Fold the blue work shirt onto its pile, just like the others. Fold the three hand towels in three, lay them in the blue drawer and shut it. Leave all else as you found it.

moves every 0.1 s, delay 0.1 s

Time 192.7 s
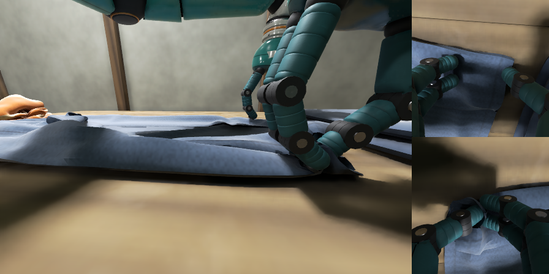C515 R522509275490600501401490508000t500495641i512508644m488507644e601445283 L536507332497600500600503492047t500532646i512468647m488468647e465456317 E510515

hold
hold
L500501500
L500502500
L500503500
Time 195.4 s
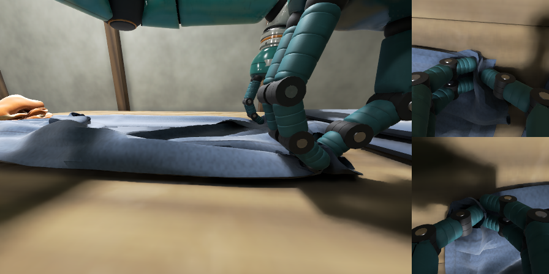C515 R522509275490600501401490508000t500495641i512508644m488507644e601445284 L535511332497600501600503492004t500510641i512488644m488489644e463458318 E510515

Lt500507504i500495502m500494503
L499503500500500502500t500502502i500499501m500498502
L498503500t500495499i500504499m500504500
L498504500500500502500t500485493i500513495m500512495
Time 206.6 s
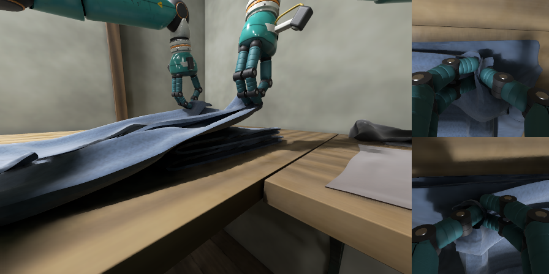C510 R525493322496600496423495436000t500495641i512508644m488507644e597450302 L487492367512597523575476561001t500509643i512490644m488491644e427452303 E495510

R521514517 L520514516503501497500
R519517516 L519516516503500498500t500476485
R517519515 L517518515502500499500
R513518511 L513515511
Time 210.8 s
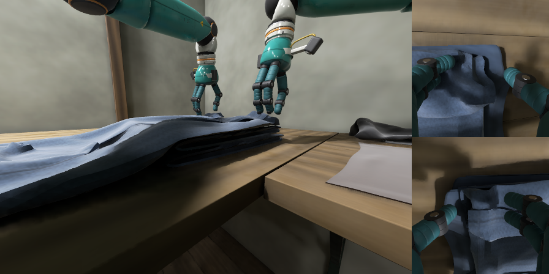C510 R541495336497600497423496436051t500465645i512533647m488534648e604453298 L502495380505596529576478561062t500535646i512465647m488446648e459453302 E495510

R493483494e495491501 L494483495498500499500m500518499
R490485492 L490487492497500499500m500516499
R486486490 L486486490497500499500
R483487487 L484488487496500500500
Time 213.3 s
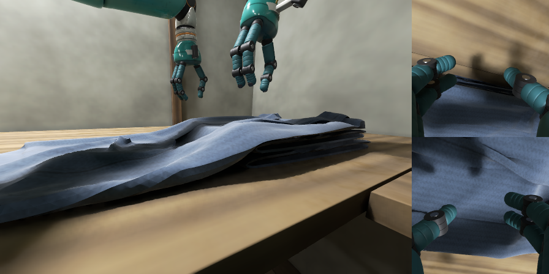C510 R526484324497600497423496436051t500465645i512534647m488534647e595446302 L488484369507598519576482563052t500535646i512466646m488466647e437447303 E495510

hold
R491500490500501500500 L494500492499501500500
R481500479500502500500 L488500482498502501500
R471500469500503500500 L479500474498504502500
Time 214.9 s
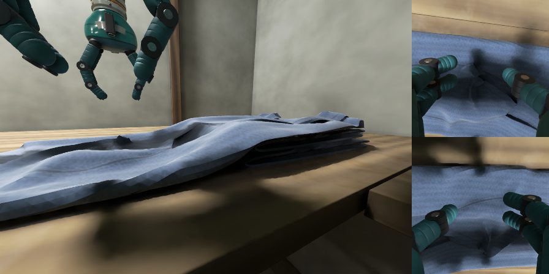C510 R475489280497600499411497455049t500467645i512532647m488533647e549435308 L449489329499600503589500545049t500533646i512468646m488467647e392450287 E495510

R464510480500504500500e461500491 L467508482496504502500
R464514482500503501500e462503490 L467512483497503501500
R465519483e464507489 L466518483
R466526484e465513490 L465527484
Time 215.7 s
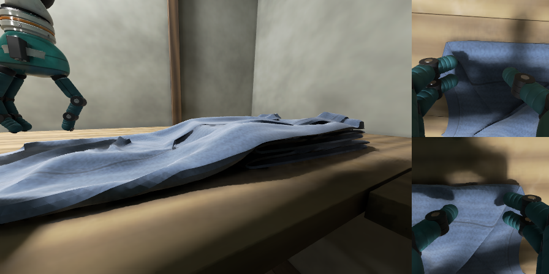C510 R447506266497600499409497460048t500467645i512532647m488533647e517441299 L422506315497600499592503540049t500533646i512468646m488468647e372454264 E495510

L498503499
hold
hold
hold
hold
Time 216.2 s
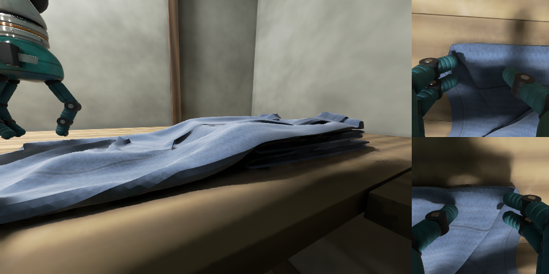C510 R446507265497600499409496460048t500467645i512532647m488533647e515442298 L420507315497600499592503540049t500533646i512468646m488468647e370455262 E495510

R498508501499500500500 L500509500
R497515501 L500517499500499501500
R498512501 L500513499
L500504500500500500500
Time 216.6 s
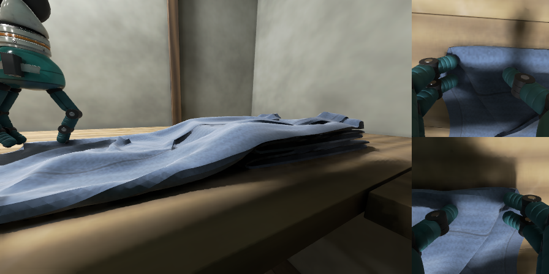C510 R445511265497600498409496460048t500467645i512532647m488533647e514445299 L420511314496600498591504541049t500533646i512468646m488468647e370456262 E495510

hold
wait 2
R500501500 L500501500
R500502500 L500502500
R500503500 L500503500
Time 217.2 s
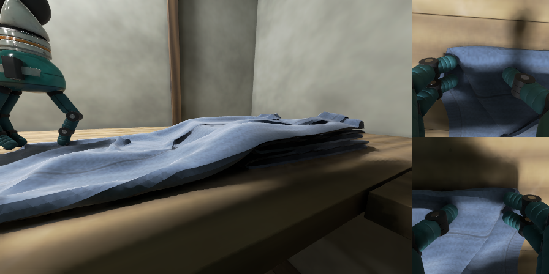C510 R445512265497600498409496460048t500467645i512532647m488533647e514445299 L420512314496600498591504541049t500533646i512468646m488468647e370456262 E495510

R500503500 L500504500
R500503500 L500504499
R500503500 L500503499
R500504500 L500503500
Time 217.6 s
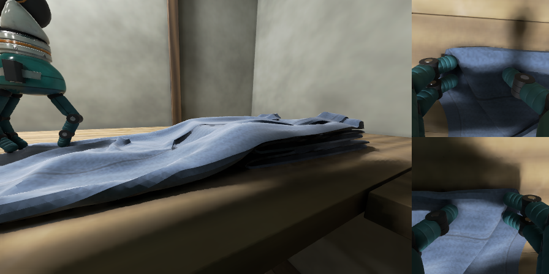C510 R445513265497600498409496460048t500467645i512532647m488533647e514446299 L420513314496600499591504541048t500533645i512468646m488468647e370457262 E495510

hold
L499503499
hold
hold
Lt500501500
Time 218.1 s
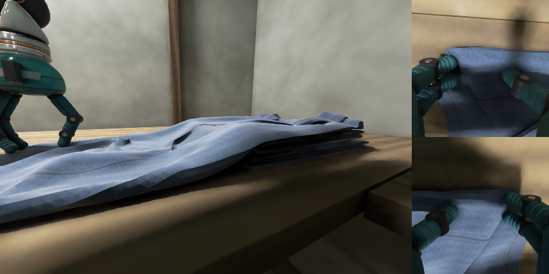C510 R445513266497600498409497460048t500467645i512532647m488533647e513446299 L420513314497600499591503541048t500533645i512468646m488468647e370457262 E495510

Rt500500501
hold
Rt500502501i500497500m500497500 L500503500t500498501i500503500m500503500
Rt500508499i500494499m500494499 Lt500492499i500506499m500507499
R501503501t500517495i500487497m500487497 L501504500t500483496i500513497m500514497
R502503501t500528490i500479494m500479494 L501504500t500472490i500521494m500522493
Rt500528489i500477493m500478493 L501503500t500471488i500523493m500523492
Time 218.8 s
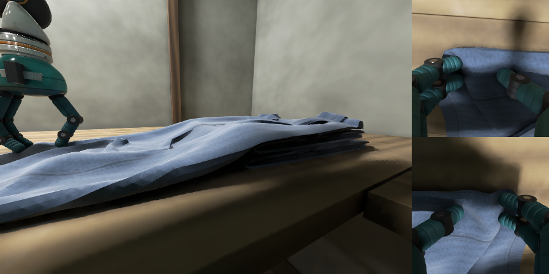C510 R445514266497600498409497460029t500477643i512524645m488524645e513446299 L421514315497600499591503541029t500523643i512476645m488477645e370457262 E495510

R502502501t500517494i500484496m500484496 L501501501t500481493i500517495m500516495
Rt500505500i500492499m500493499 L502501501t500493499i500509499m500507499
R502502501t500499503i500497501m500498502 L502502501t500500502i500503500m500501501
R502502501t500498503i500498501m500499502 L502503501t500508505i500497502m500495503
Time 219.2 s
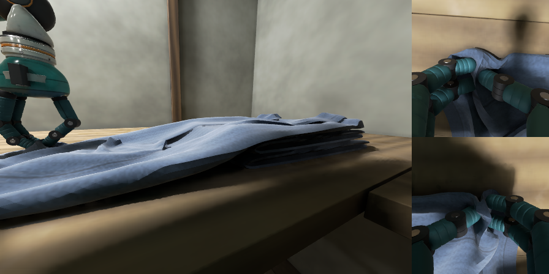C510 R446514266496600498409496460004t500491640i512513643m488512643e514446300 L422514315496600499591504541001t500507639i512488643m488490642e370457263 E495510

R503503501t500496503i500500501m500501502 L502503501t500513506i500493503m500491504
R503503501499500500500t500492504i500504502m500505502 L502503501499500501500t500511506m500493504
R503503502499500501500t500491504i500504502m500506502 L502503501t500506504i500498502m500498502
R503503502t500495503i500501502m500502502 L502504501499500501500t500500502i500503500m500503500
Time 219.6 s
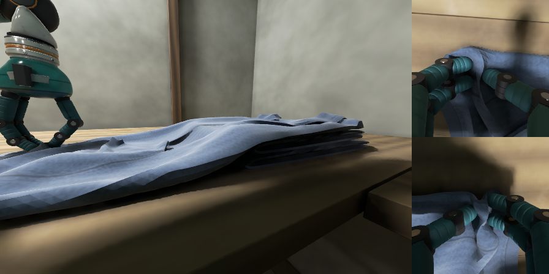C510 R447514266495600497409495460011t500487643i512515645m488515645e516447301 L422514315495600498591505541010t500511642i512483645m488485645e371458264 E495510

R503504502t500501500i500498500m500497499 L502504501499500501500t500492498i500511497m500510497
R503504501499500501500t500510496i500491497m500489496 L503504502499500502500t500484492i500518493m500516493
R503504502t500520490i500482493m500481492 Lt500481490i500520492m500519492
R503503502t500523487i500479491m500479491 L502503501499500501500t500482490i500519492m500518492
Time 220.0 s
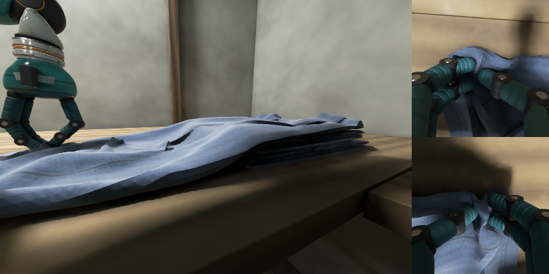C510 R448514267494600496409493460006t500490642i512514645m488513645e517447302 L423514316493600497591507541000t500506640i512488645m488490644e372458266 E495510

R502502501500500501500t500522487i500480491m500480491 L502503501499500501500t500481489i500520491m500519492
R502503501t500522487i500481491m500480491 L502503501499500501500m500519491
R503503501499500501500 L502503502499500501500t500481488i500521490
R503503501499500501500 L502503502499500501500
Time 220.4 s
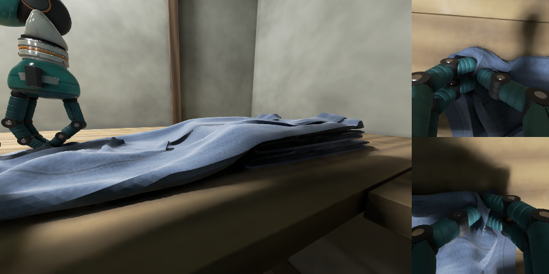C510 R448514267492600496409491460001t500492642i512511644m488511644e519447303 L424514316492600496591509541000t500505641i512489645m488491644e373458268 E495510

L502503501
Lm500519491
hold
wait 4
R503495502501500498500 L503495502501501498500
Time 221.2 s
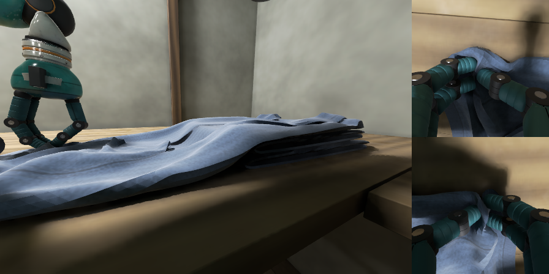C510 R449514267491599495409490460001t500492642i512511644m488511645e520448304 L424514316491599496591510541000t500505641i512489645m488491644e374458269 E495510

R505486502502500496500 L505486503502501497500
R507476503503501495500t500522487i500481491 L507475504503500495500t500480488
R509469503503501494500m500480491 L510468504503500494500i500519491m500518491
R511466505502500495500 L512465505502500496500
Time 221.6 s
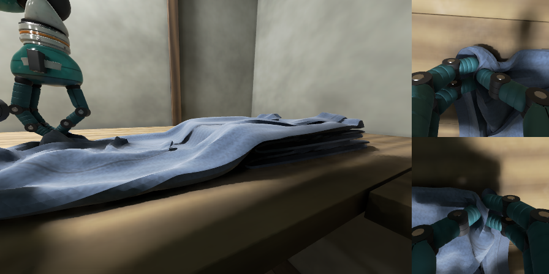C510 R451507268497600499408496460001t500492642i512511644m488510644e520444302 L427506317497600499591504540000t500505641i512491644m488492644e374457268 E495510

R513466506501500497500 L514467506500500498500m500519491
R515467507t500523486i500481491m500480490e516481499 L516468507t500480488
R517468508e519482500 L517468507i500520490e515488516
R519469508e520485502 L518469508m500519490e517486516
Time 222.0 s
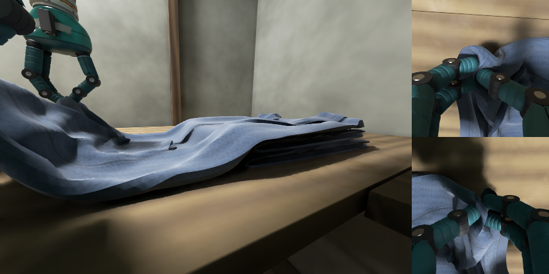C510 R458491271500600500408500460001t500492642i512510644m488510645e525435301 L434492320499600500591501540000t500504641i512491645m488492645e377452273 E495510

R520470509e521486502 L520470509t500479487e519483515
R520473510 L522473510e520478513
R521474510 L522474510m500520490e521475510
R523474510 L524474511e523473509
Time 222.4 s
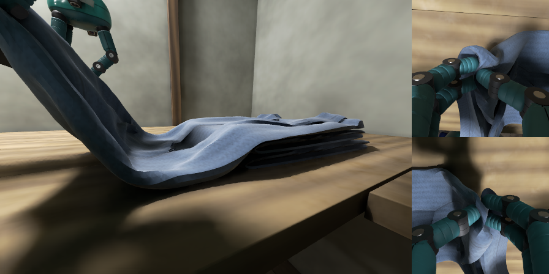C510 R466479275500600500408500460001t500492642i512510644m488510645e534429302 L443479324499600499591501540000t500504641i512491645m488492645e386445279 E495510

R525475510 L525475511e525476510
R526476512 L527476511501501500500e527477509
R528479513 L528479512e529480509
R529481512 L528481513
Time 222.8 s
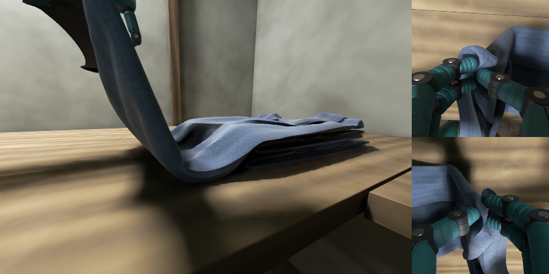C510 R478468280500600500408500460001t500492642i512510644m488510645e546425302 L454468329499600500592501540000t500504641i512491645m488492645e397434284 E495510

R529483513 L529484513
R530486513 L530487513i500520490
R530487514 L531488513
R531488514 L531489514
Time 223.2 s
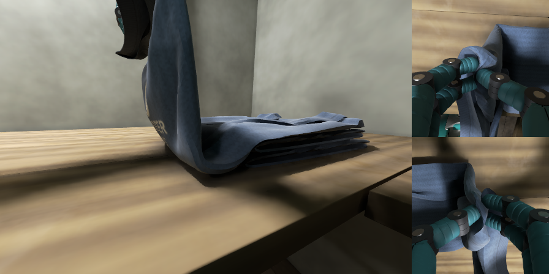C510 R491461286500600500408500460001t500492642i512510644m488510645e558425303 L467461334499600500592501540000t500504641i512491645m488492645e411429289 E495510

R532490514e530501497 L532490515
R532492515e532499494 L532492515
R532493514e533495490 L532493514
R526496511e527496491 L526495511
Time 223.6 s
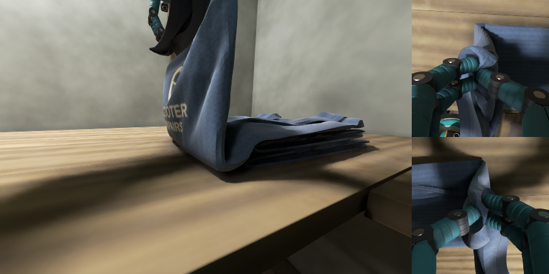C510 R505456292500600500408500460001t500492642i512510644m488510645e572425301 L481457341499600500592501540000t500504641i512491645m488492645e429427293 E495510

R518498508e517500495 L518498508
R509499504 L508500505
R502500501
hold
